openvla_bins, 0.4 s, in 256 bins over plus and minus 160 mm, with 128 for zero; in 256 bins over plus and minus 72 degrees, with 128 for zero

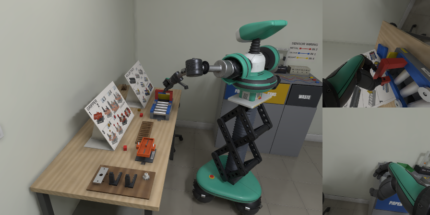R 614 -389 2149, -38 46 81, 36 -73 58, 36, tips 15 21 124, 24 73 125, 6 73 125, -10 40 66, -21 39 60. L 23 -131 1760, -63 63 45, -16 46 -87, 8, tips 16 -31 124, 16 -62 125, 7 -45 63, -10 -43 56, -22 -42 51. Base. Camera 1686, 3 -88 -47

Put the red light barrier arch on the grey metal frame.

128 128 128 128 128 128 97 128 128 128 128 128 128 128 128 128 128 128 128 128 128 128 128 128 128 128 128 128 36 127 143 132 126 112 132 128 128 128 128 128 128 128 128 128 128 128 128
